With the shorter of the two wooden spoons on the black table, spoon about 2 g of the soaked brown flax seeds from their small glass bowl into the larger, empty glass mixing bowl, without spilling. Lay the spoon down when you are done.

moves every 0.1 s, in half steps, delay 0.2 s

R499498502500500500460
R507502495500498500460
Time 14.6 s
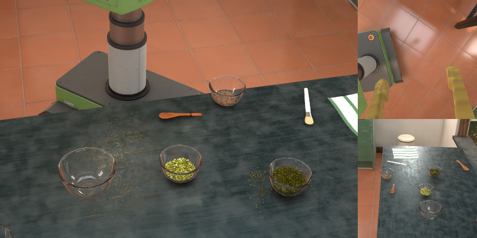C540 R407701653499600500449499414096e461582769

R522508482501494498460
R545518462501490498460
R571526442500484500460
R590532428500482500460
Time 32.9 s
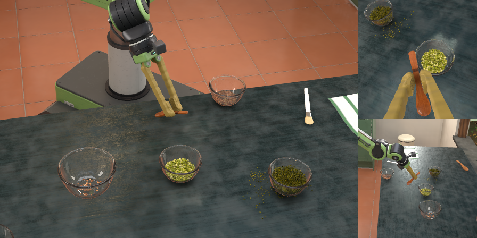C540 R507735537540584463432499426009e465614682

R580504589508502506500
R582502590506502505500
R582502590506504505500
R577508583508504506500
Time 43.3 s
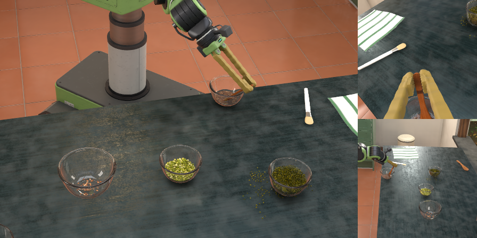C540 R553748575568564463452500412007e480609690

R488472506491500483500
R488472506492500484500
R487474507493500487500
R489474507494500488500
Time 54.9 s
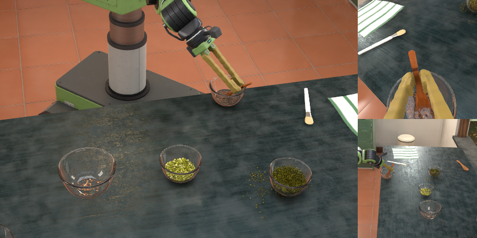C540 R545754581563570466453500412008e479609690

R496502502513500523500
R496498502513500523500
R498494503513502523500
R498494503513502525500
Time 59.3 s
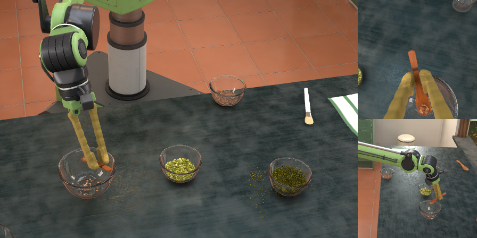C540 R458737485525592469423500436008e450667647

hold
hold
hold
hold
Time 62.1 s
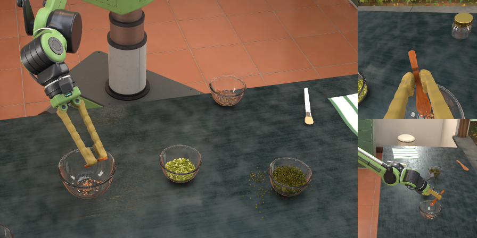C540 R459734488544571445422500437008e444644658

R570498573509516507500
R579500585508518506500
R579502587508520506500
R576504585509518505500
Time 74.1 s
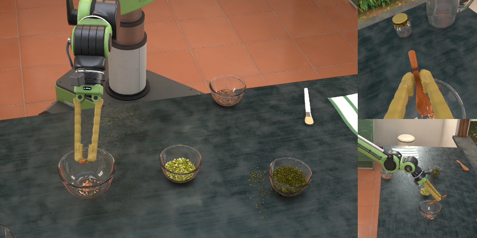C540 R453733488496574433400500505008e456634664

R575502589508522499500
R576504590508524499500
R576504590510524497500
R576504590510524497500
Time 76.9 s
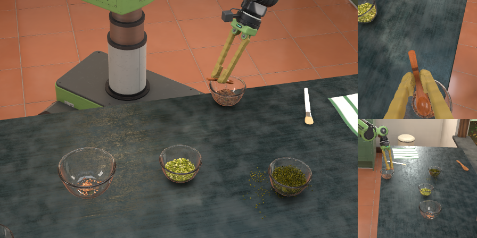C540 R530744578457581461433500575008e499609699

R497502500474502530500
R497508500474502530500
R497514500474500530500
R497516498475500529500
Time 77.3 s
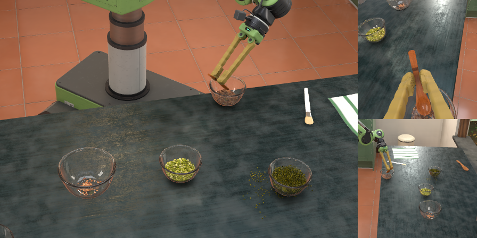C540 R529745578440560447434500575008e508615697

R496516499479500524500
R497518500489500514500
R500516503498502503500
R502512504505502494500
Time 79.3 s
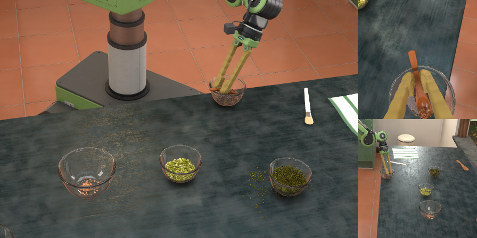C540 R533755580465588469434500575008e500612695

R497490498524500473500
R496488499524500473500
R496486499524500473500
R492480497522500472500
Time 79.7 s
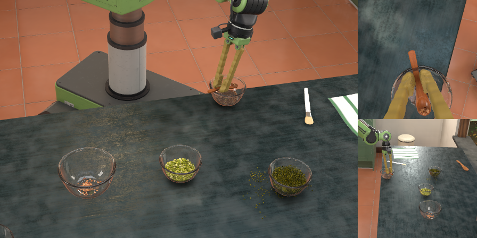C540 R532753580483598486434499575008e493610693

R494476495519500476500
R496484499510500487500
hold
hold
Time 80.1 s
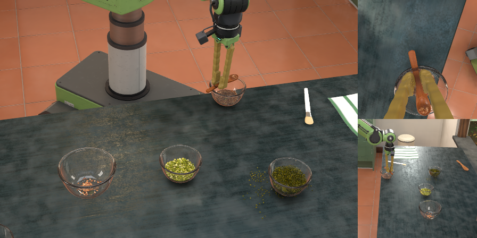C540 R532750579499600499434500575008e487610691

hold
R492492491500498500500
R482486481501496498500
R466482463501494498500
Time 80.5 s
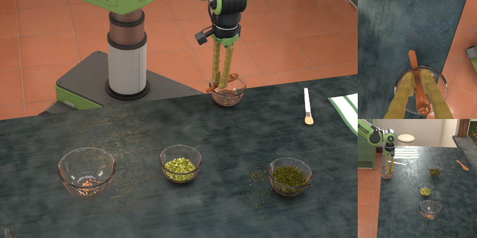C540 R531749578499600499433500574008e487610691

R449480445500492500500
R432482424499488502500
R421486413496486502500
R418488407495484503500
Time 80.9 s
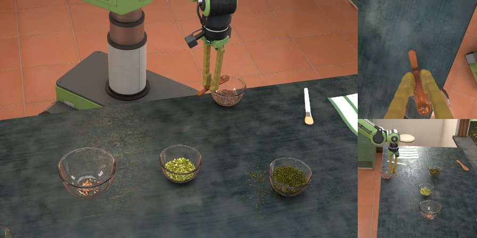C540 R521745567499600499429500570008e483613686

R417490405495484503500
R416494403493484505500
R414494405492484504500
R416492406492484504500
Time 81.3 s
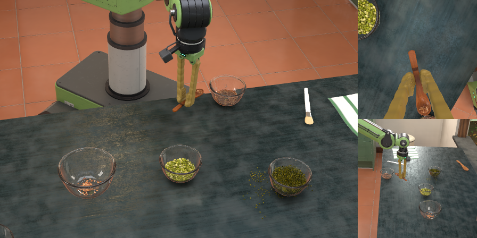C540 R503744546497600497421499561008e477622676

R414492402492484504500
R417492405492484504500
R416492406492484504500
R418492407492484504500
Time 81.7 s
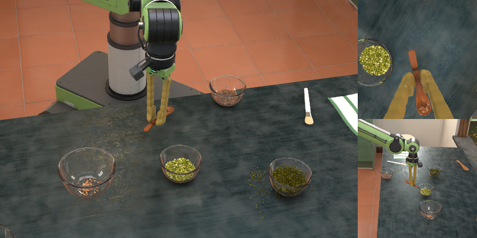C540 R482742523495600492413500550008e470633665

R421492410489484504500
R423492414485484506500
R425492418482486506500
R429490422479486507500
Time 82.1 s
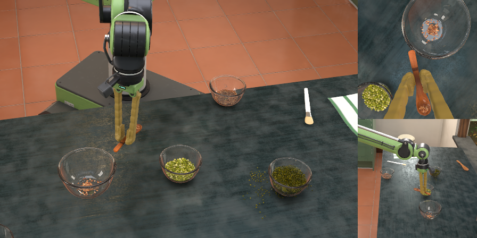C540 R465740503493599484408500539008e463648655

R429490422479486507500
R436490429479488507500
R444492438481490505500
R459494455485492503500
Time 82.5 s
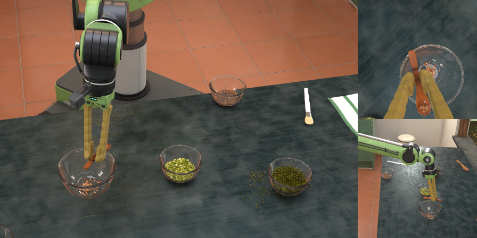C540 R451739489491596473405500531008e457661649

R472496471489494504500
R487496487
hold
hold
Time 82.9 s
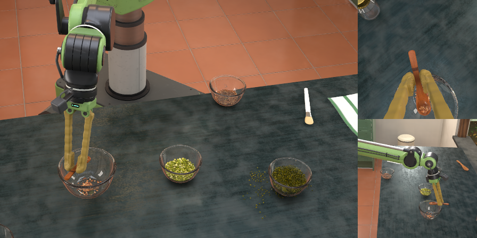C540 R445738481490593465404499527008e454668647

hold
R500498500498500499500
R499498502
R499500502497500500500
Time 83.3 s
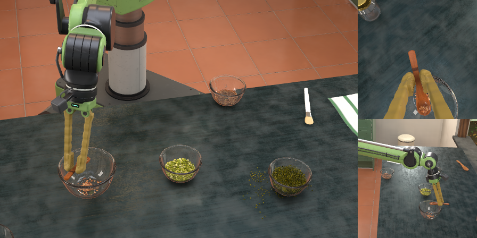C540 R445738481490593465404500527008e454667647

R498506499490500503500
R498514499483500505500
R497518500475500506500
R497522500468500508500
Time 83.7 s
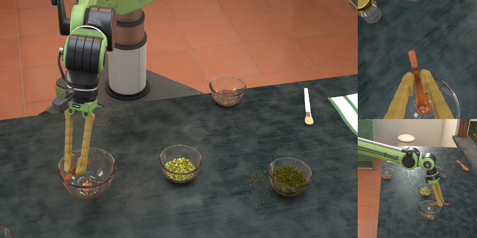C540 R445740481488589456404500527008e455659650

R498520503467500510500
R499514504468500508500
R498506509468500508500
R499500512468500508500
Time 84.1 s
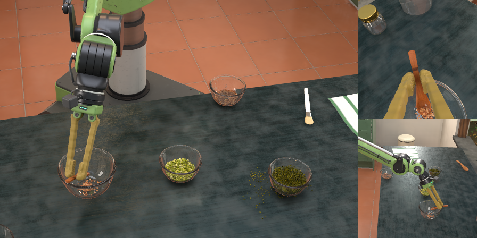C540 R445744482483576437404500526008e457646656

R500500510468502508500
R501502511467502510500
R503502512469500511500
R501502511474500507500
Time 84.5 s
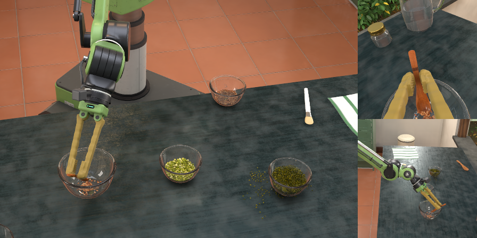C540 R446745484478557421404500527008e458641659

R498500509481500505500
R498500506488500503500
hold
R498496499503502500500
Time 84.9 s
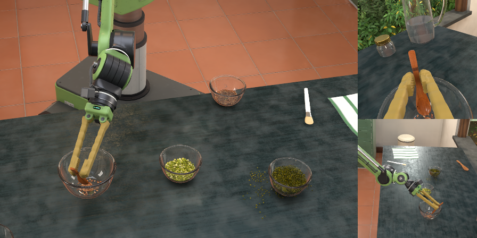C540 R446745486476542413404500526008e459641659

R497488498510500497500
R495478496517500495500
R494466495526500493500
R498458493533500490500
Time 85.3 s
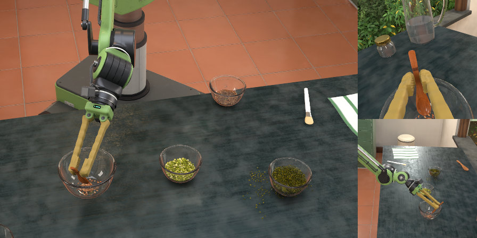C540 R446743485476548416404500527008e459639660

R499456494536498490500
R512464507533494490500
R532472527526492493500
R553482549518486496500
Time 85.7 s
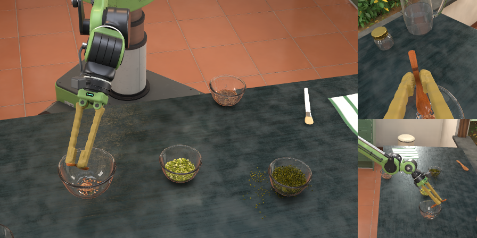C540 R448734485483572432403500525008e458637662

R575494569512480497500
R587500584510478497500
R589502588508478499500
R590504589508478499500
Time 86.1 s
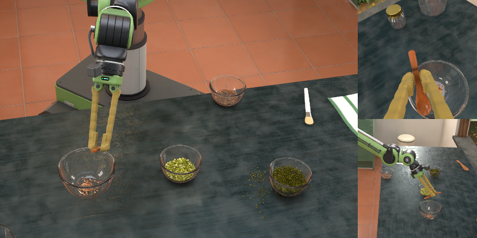C540 R463733499492577437401500513008e462626670

R590504589510478497500
R594504591511476499500
R592502590510476500500
R595504592510476500500
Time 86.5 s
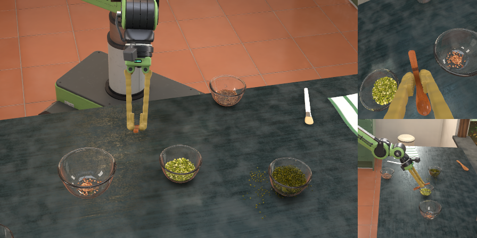C540 R483734518502581441400499496008e467616680

R594502591510478500500
R594504591510478500500
R594504594510476500500
R594504594510476500500
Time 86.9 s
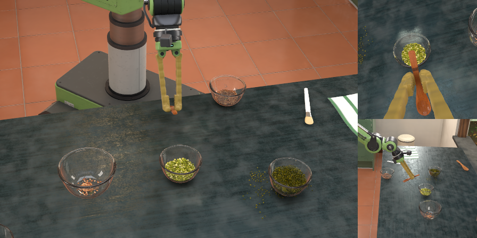C540 R507735540511585449403499477008e473608690

R592502593509476502500
R591506594509478502500
R588512589509478502500
R579520580509480502500
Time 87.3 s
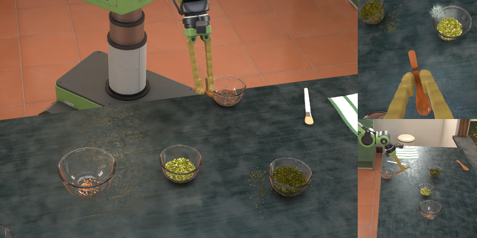C540 R525736558517588455407499463008e478602699

R568528572507482501500
R552526556506486502500
R534520537504492501500
R520512520503496500500
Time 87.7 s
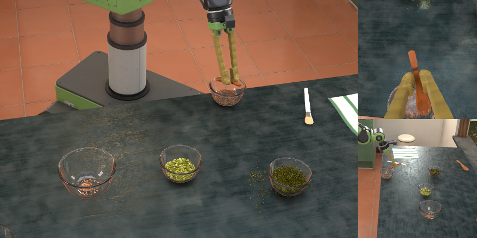C540 R541742574520590462413499451008e483601703

hold
hold
hold
R498498499491498493500
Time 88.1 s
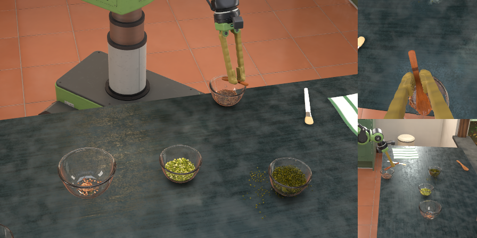C540 R543744576521591463414500450008e485602703

R500498497478498486500
R500498497471500482500
R501498498469500481500
R498498499469500481500
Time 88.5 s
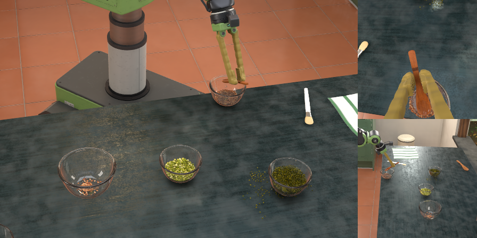C540 R544744575530581449414500449008e483601704

R498500499469502481500
R500508500469500481500
R499512502469500481500
R496518502471500482500
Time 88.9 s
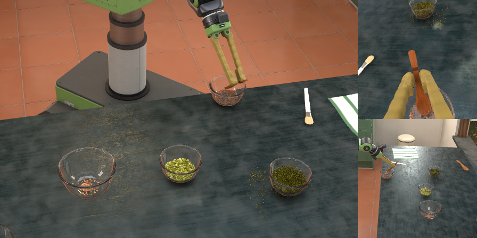C540 R544745575539564434414500449008e484602701

R498522503474500485500
R496522502485500490500
R496518502497500498500
R495514503509500505500
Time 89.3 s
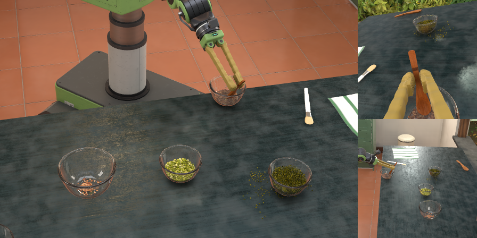C540 R544750576545546423414500449008e487610692

R495510506517500511500
R495506506520500513500
R495508506523500513500
R495508506521500512500
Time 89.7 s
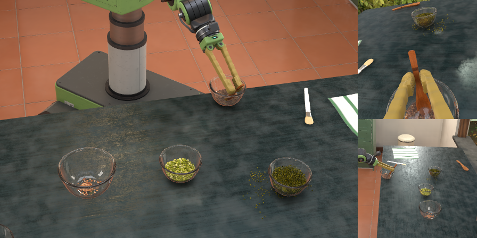C540 R543752577542556429414500449008e486608694

R494506508519500512500
R494506508517500511500
R495506506520500510500
R496504505521500512500
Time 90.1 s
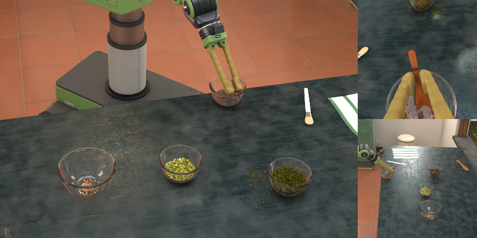C540 R542754578536570438414500450008e486605697

R498500503522498514500
R496496502522498514500
R496496502523500513500
R499494502524500514500
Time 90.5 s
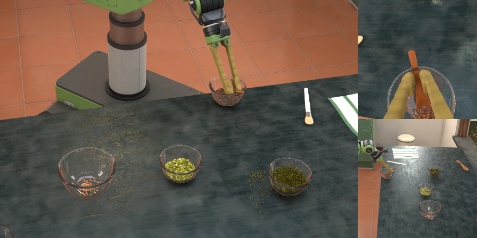C540 R542755579529582451414499449008e485604699

R499492502528500517500
R498492499531500519500
R498490499531500519500
R500488500531500519500
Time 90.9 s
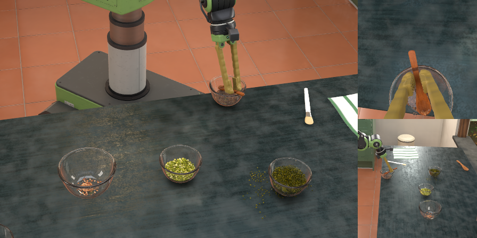C540 R542754579518594470414500449008e487606697

R501486498531500519500
R501482496528500517500
R501478496524500514500
R501484498515500507500
